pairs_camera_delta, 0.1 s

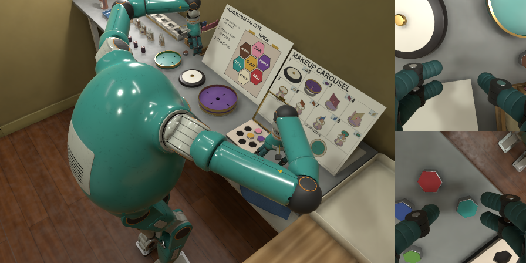R 270 112 1252, -3 68 73, -99 -11 7, 43, tips 0 -31 146, 12 29 147, -12 29 147. L -16 -395 1665, 2 68 73, -41 -66 63, 36, tips 0 27 146, 12 -26 147, -12 -26 146. Base. Camera 1850, -1 -68 -73

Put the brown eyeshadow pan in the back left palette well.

R: position x=+0 y=+0 z=+0 grip=+1 thumb thumb_x=+0 thumb_y=-1 thumb_z=+0 index index_x=+0 index_y=+0 index_z=+0 middle middle_x=+0 middle_y=+1 middle_z=+0 | L: position x=-19 y=-31 z=+27 rotation rx=-0.6 ry=-10.5 rz=-11.8 grip=+1 thumb thumb_x=+0 thumb_y=+1 thumb_z=+0 index index_x=+0 index_y=+0 index_z=+0 middle middle_x=+0 middle_y=+0 middle_z=+0
